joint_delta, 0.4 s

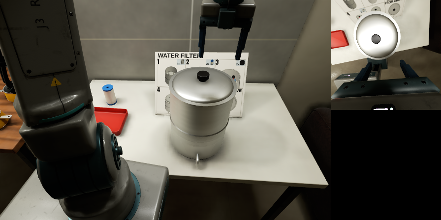R joints -26 7 -65 109 7 68 -41, 389 -223 441, -1 0 -100, 0 -100 0, 81. Torso joints 578. Base. Camera -96 -194 679, 71 18 -68, 21 -98 -4

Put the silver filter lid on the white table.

R512591549475588475506493 B500500500
